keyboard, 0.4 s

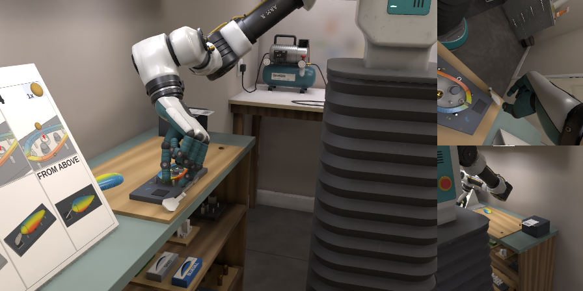R -68 281 743, -27 91 -31, 93 16 -34, 7, tips 15 31 125, 15 62 126, 7 44 74, -10 40 66, -21 39 59. Base. Camera 352, 1 28 96, 100 -3 0

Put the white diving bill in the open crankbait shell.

> a3 f13 s3 k3 q1 l6
